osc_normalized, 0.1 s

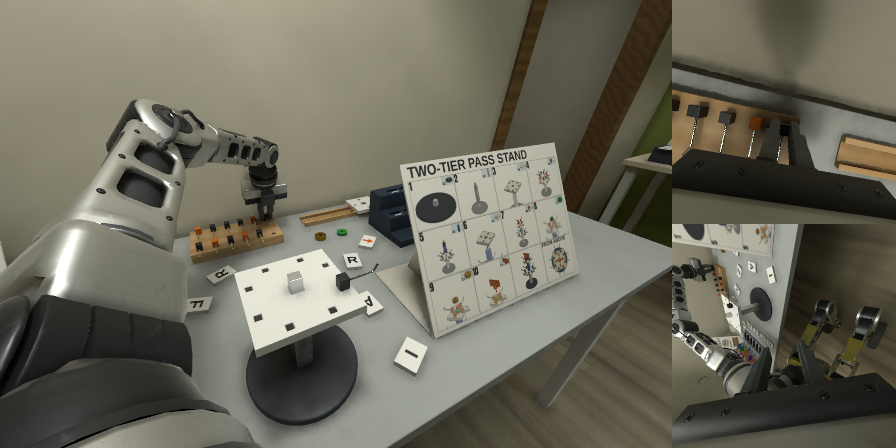R 304 -108 1012, -17 68 -71, 18 -68 -71, 36. L 409 717 802, 9 33 -94, 96 -27 0, 13. Base. Head 48 29. Camera 101 68 1156, 58 65 -49, 74 -67 0

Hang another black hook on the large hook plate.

[0.000, 0.000, 0.000, 0.000, 0.000, 0.000, 0.35, -0.001, 0.001, 0.029, 0.000, 0.000, 0.000, 1.00, 0.000, 0.000, 0.000, 0.000, 0.000]
